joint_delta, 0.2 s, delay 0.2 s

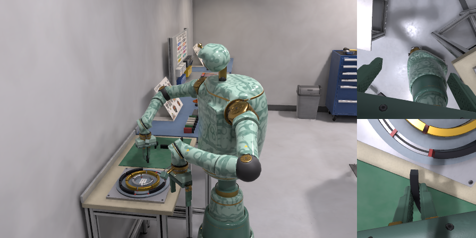R joints 68 59 -93 112 93 -86 -19, 380 -284 928, 0 0 -100, 98 18 0, 12. L joints 56 69 -65 129 108 -109 108, 337 297 1024, 0 0 -100, 27 -96 0, 110. Torso joints 435. Base. Camera 634 1437 1804, -24 -91 -35, -96 26 -3

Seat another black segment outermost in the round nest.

R512436480513494477283488 L498499500499497502498500 T501
